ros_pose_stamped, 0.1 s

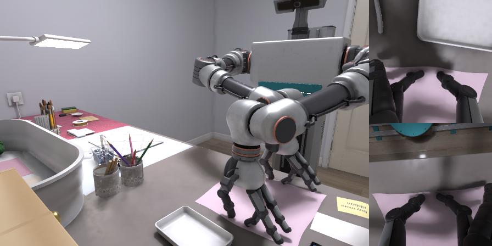R 488 118 18, 0 0 -100, 0 100 0, 21, tips 0 -20 145, 23 102 129, 0 19 147, -23 102 129. L 728 121 18, 6 0 -100, 0 -100 0, 25, tips 0 22 144, 23 -97 134, 0 -20 146, -23 -97 134. Base. Camera 1150 335 373, -71 -65 -27, -67 74 -1
right_pose: {position: {x: 0.4883, y: 0.1182, z: 0.0182}, orientation: {x: 0.000, y: 1.000, z: 0.000, w: 0.001}}
right_gripper: {position: 0.0213}
right_thumb: {thumb_x: 0.0000, thumb_y: -0.0201, thumb_z: 0.1449}
right_index: {index_x: 0.0230, index_y: 0.1023, index_z: 0.1291}
right_middle: {middle_x: 0.0000, middle_y: 0.0190, middle_z: 0.1466}
right_ring: {ring_x: -0.0230, ring_y: 0.1023, ring_z: 0.1291}
left_pose: {position: {x: 0.7281, y: 0.1208, z: 0.0176}, orientation: {x: -1.000, y: 0.000, z: -0.030, w: 0.000}}
left_gripper: {position: 0.0245}
left_thumb: {thumb_x: 0.0000, thumb_y: 0.0217, thumb_z: 0.1445}
left_index: {index_x: 0.0230, index_y: -0.0974, index_z: 0.1337}
left_middle: {middle_x: 0.0000, middle_y: -0.0205, middle_z: 0.1462}
left_ring: {ring_x: -0.0230, ring_y: -0.0974, ring_z: 0.1337}
base: {forward: 0.0000, left: 0.0000, turn_left: 0.000}

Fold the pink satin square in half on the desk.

right_pose: {position: {x: 0.4889, y: 0.1178, z: 0.0160}, orientation: {x: 0.000, y: 1.000, z: 0.000, w: 0.000}}
right_gripper: {position: 0.0219}
right_thumb: {thumb_x: 0.0000, thumb_y: -0.0205, thumb_z: 0.1452}
right_index: {index_x: 0.0230, index_y: 0.1030, index_z: 0.1285}
right_middle: {middle_x: 0.0000, middle_y: 0.0192, middle_z: 0.1467}
right_ring: {ring_x: -0.0230, ring_y: 0.1030, ring_z: 0.1285}
left_pose: {position: {x: 0.7283, y: 0.1208, z: 0.0147}, orientation: {x: -1.000, y: 0.001, z: -0.029, w: 0.001}}
left_gripper: {position: 0.0152}
left_thumb: {thumb_x: 0.0000, thumb_y: 0.0172, thumb_z: 0.1435}
left_index: {index_x: 0.0230, index_y: -0.0999, index_z: 0.1312}
left_middle: {middle_x: 0.0000, middle_y: -0.0130, middle_z: 0.1442}
left_ring: {ring_x: -0.0230, ring_y: -0.0999, ring_z: 0.1312}
